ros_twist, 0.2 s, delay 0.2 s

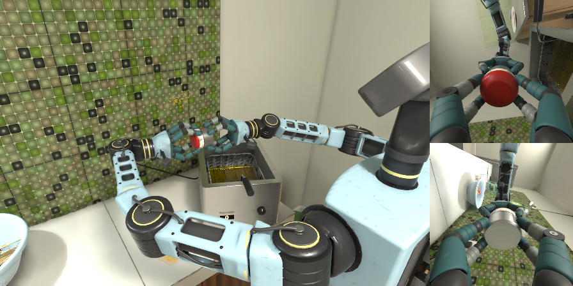R 548 97 348, 21 98 0, -20 4 98, 42, tips 19 -26 130, 19 32 131, -19 34 131, -19 -29 131. L 559 139 348, -21 -98 0, 19 -4 -98, 47, tips 19 28 130, 19 -35 131, -19 -32 131, -19 25 130. Camera -98 517 726, 73 -50 -46, -57 -82 -1

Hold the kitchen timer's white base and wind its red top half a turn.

right_twist: {linear: {x: 0.000, y: 0.000, z: 0.000}, angular: {x: 0.00, y: 0.00, z: 0.00}}
right_gripper: {position: 0.027}
right_thumb: {thumb_x: 0.000, thumb_y: 0.000, thumb_z: 0.000}
right_index: {index_x: 0.000, index_y: 0.000, index_z: 0.000}
right_middle: {middle_x: 0.000, middle_y: 0.000, middle_z: 0.000}
right_ring: {ring_x: 0.000, ring_y: 0.000, ring_z: 0.000}
left_twist: {linear: {x: -0.001, y: -0.003, z: 0.000}, angular: {x: -0.29, y: -1.35, z: 0.01}}
left_gripper: {position: 0.032}
left_thumb: {thumb_x: 0.000, thumb_y: 0.000, thumb_z: 0.000}
left_index: {index_x: 0.000, index_y: 0.000, index_z: 0.000}
left_middle: {middle_x: 0.000, middle_y: 0.000, middle_z: 0.000}
left_ring: {ring_x: 0.000, ring_y: 0.000, ring_z: 0.000}
